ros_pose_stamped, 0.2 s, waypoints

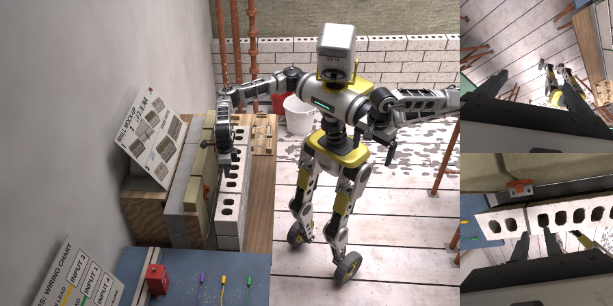R 528 -127 329, 0 0 -100, -67 -74 0, 30. L 279 336 559, 0 0 -100, 0 -100 0, 110. Base. Camera 1219 824 1470, -45 -60 -66, -75 65 -8
right_pose: {position: {x: 0.5275, y: -0.1269, z: 0.3289}, orientation: {x: -0.933, y: 0.360, z: 0.001, w: 0.000}}
right_gripper: {position: 0.0298}
left_pose: {position: {x: 0.2786, y: 0.3363, z: 0.5586}, orientation: {x: 1.000, y: 0.001, z: 0.001, w: 0.000}}
left_gripper: {position: 0.1100}
base: {forward: 0.0000, left: 0.0000, turn_left: 0.000}

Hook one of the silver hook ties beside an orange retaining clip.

right_pose: {position: {x: 0.5195, y: -0.1229, z: 0.3279}, orientation: {x: -0.934, y: 0.357, z: 0.001, w: 0.000}}
left_pose: {position: {x: 0.2787, y: 0.3363, z: 0.5585}, orientation: {x: 1.000, y: 0.001, z: 0.001, w: 0.000}}
